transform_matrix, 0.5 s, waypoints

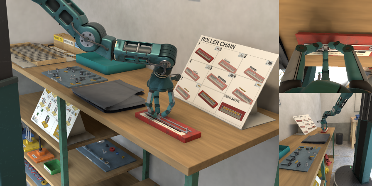R 299 -434 40, 0 0 -100, -77 -63 0, 22, tips 0 -19 153, 16 9 153, -17 10 153. Base. Camera -835 -966 551, 83 45 -33, 49 -87 3
matrix: 0.634 -0.773 -0.001 0.299 -0.773 -0.634 -0.002 -0.434 0.001 0.002 -1.000 0.040; gripper: 0.022; thumb: 0.000 -0.019 0.153; index: 0.016 0.009 0.153; middle: -0.017 0.010 0.153
base: 0.000 0.000 0.000

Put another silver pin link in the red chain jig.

matrix: 0.633 -0.774 0.006 0.299 -0.774 -0.633 -0.002 -0.434 0.006 -0.003 -1.000 0.050; gripper: 0.026; thumb: 0.000 -0.021 0.153; index: 0.018 0.010 0.153; middle: -0.019 0.011 0.153
